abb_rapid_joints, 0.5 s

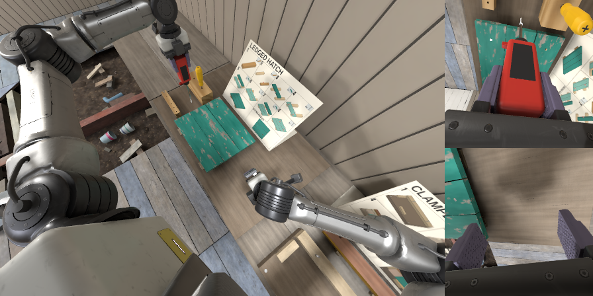R joints 79 23 -98 134 56 -83 -51, 337 -6 192, 25 19 -95, -24 -94 -25, 94. L joints 95 74 -92 91 100 -93 92, 484 496 305, -4 -13 -99, 96 -27 0, 42. Torso joints 349. Base. Head 41 68. Camera 203 38 713, 28 25 -93, 66 -75 0
T_ROB_R: MoveAbsJ [79.3,22.7,-98.4,134.2,56.4,-83.5,-50.5], vmax, fine, tool0;
T_ROB_R: g_MoveTo 93.7;
T_ROB_L: MoveAbsJ [95.4,74.1,-92.0,91.4,99.6,-92.9,92.1], vmax, fine, tool0;
T_ROB_L: g_MoveTo 41.8;
Set_torso [348.6];
Set_base [0.0,0.0,0.0];
Set_head [41.2,67.8];

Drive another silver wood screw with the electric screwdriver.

T_ROB_R: MoveAbsJ [79.5,22.6,-98.1,134.3,56.8,-83.6,-50.4], vmax, fine, tool0;
T_ROB_L: MoveAbsJ [96.1,60.4,-93.1,87.8,100.9,-90.7,101.9], vmax, fine, tool0;
T_ROB_L: g_MoveTo 31.0;
Set_torso [346.3];
Set_base [0.0,-0.1,0.0];
